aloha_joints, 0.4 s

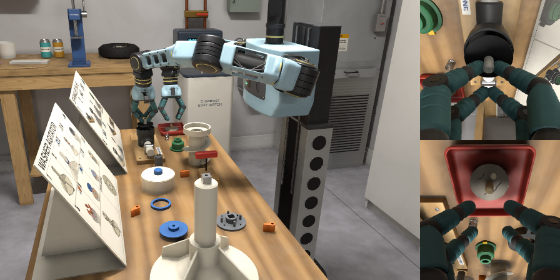R joints 88 84 -96 128 -86 75 43, 365 -267 73, 0 21 -98, -100 0 0, 32, tips 18 -24 131, 19 24 131, -19 23 131, -19 -24 131. L joints 107 -11 -115 57 -53 66 59, 497 -137 123, 0 -21 -98, 100 1 0, 7, tips 19 10 130, 19 -13 130, -19 -8 130, -19 4 130. Torso joints 622. Base. Camera 636 1230 568, -26 -89 -37, -96 27 2
[1.868, -0.192, -2.015, 0.997, -0.931, 1.154, 1.028, 0.06, 0.019, 0.010, 0.130, 0.019, -0.013, 0.130, -0.019, -0.008, 0.130, -0.019, 0.004, 0.130, 1.533, 1.459, -1.673, 2.237, -1.508, 1.314, 0.754, 0.29, 0.018, -0.024, 0.131, 0.019, 0.024, 0.131, -0.019, 0.023, 0.131, -0.019, -0.024, 0.131, 0.622, 0.000, 0.000, 0.000]

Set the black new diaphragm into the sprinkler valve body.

[1.852, -0.192, -2.025, 1.001, -0.940, 1.136, 1.030, 0.00, 0.019, 0.004, 0.128, 0.019, -0.004, 0.127, -0.019, 0.001, 0.126, -0.019, -0.004, 0.126, 1.532, 1.459, -1.673, 2.237, -1.508, 1.314, 0.754, 0.29, 0.018, -0.024, 0.131, 0.019, 0.023, 0.131, -0.019, 0.023, 0.131, -0.019, -0.024, 0.131, 0.622, 0.000, 0.000, 0.000]
